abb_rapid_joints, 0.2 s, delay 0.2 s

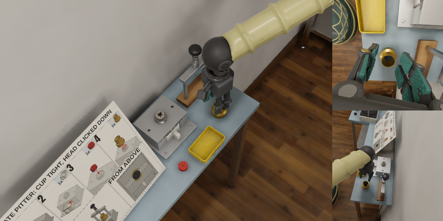R joints 118 17 66 106 -67 -70 -14, 650 94 110, 0 0 -100, 100 5 0, 46. Torso joints 526. Camera 160 470 1118, 47 -20 -86, -52 -85 -9
MoveAbsJ [117.7,17.3,65.7,105.7,-67.5,-69.6,-14.2], vmax, fine, tool0;
g_MoveTo 45.8;
Set_torso [525.9];

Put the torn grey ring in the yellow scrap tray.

MoveAbsJ [119.6,13.8,65.6,102.8,-64.0,-69.7,-0.9], vmax, fine, tool0;
